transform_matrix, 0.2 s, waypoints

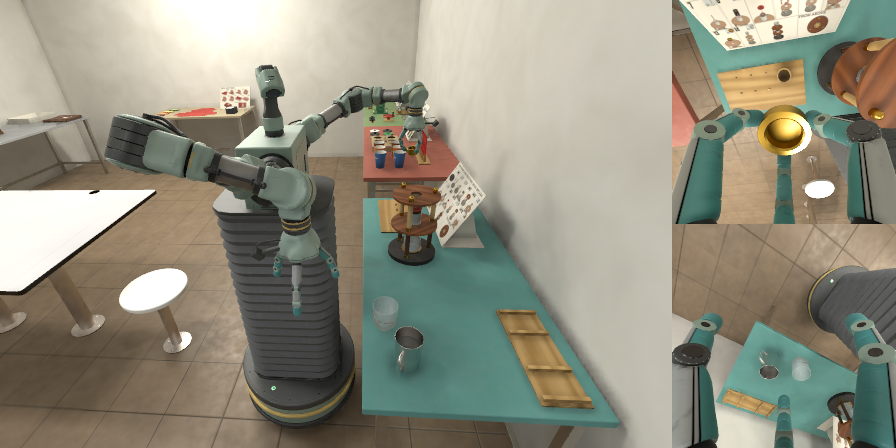R 173 -470 376, 0 0 -100, 0 100 0, 142, tips 0 -82 147, 71 41 147, -71 41 147. L 542 437 407, 0 0 -100, 36 -93 0, 53, tips 0 35 146, 30 -16 146, -30 -17 146. Base. Camera 307 -1033 867, -8 86 -50, 100 7 -4
right matrix: -1.000 0.000 -0.002 0.173 0.000 1.000 -0.003 -0.470 0.002 -0.003 -1.000 0.376; gripper: 0.142; thumb: 0.000 -0.082 0.147; index: 0.071 0.041 0.147; middle: -0.071 0.041 0.147
left matrix: 0.932 0.362 0.003 0.542 0.362 -0.932 0.003 0.437 0.003 -0.002 -1.000 0.407; gripper: 0.053; thumb: 0.000 0.035 0.146; index: 0.030 -0.016 0.146; middle: -0.030 -0.017 0.146
base: 0.000 0.000 0.000

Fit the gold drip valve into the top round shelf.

right matrix: -1.000 0.000 -0.002 0.172 0.000 1.000 0.003 -0.470 0.002 0.003 -1.000 0.376
left matrix: 0.932 0.363 0.003 0.541 0.363 -0.932 0.003 0.437 0.004 -0.002 -1.000 0.408; gripper: 0.038; thumb: 0.000 0.017 0.140; index: 0.010 -0.003 0.138; middle: -0.011 -0.004 0.138
base: 0.000 -0.111 -0.001
